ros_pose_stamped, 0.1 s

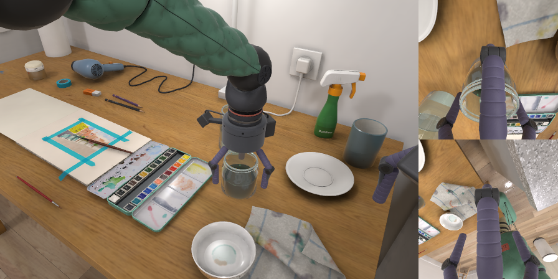R 551 -156 218, 0 0 -100, 0 -100 0, 102. L 677 140 39, 0 -1 -100, -90 -44 0, 102. Camera 246 -65 474, 68 45 -58, 55 -83 0
right_pose: {position: {x: 0.5509, y: -0.1561, z: 0.2179}, orientation: {x: 1.000, y: 0.000, z: -0.001, w: 0.000}}
right_gripper: {position: 0.1019}
left_pose: {position: {x: 0.6770, y: 0.1398, z: 0.0388}, orientation: {x: 0.848, y: -0.529, z: 0.003, w: 0.001}}
left_gripper: {position: 0.1018}

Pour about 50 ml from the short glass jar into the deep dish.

right_pose: {position: {x: 0.5510, y: -0.1560, z: 0.2178}, orientation: {x: 1.000, y: 0.000, z: 0.000, w: 0.000}}
right_gripper: {position: 0.1020}
left_pose: {position: {x: 0.6772, y: 0.1403, z: 0.0388}, orientation: {x: 0.848, y: -0.530, z: 0.002, w: 0.002}}
left_gripper: {position: 0.0618}
